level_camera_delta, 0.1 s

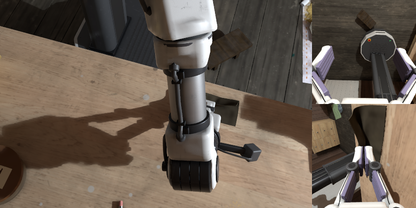R 104 641 294, 23 63 74, -19 78 -60, 2. L 614 308 982, 0 100 0, -30 0 -95, 96. Camera 1558, 0 90 43, 100 0 0

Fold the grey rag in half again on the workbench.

R498506496500500500498 L500500500500500500500
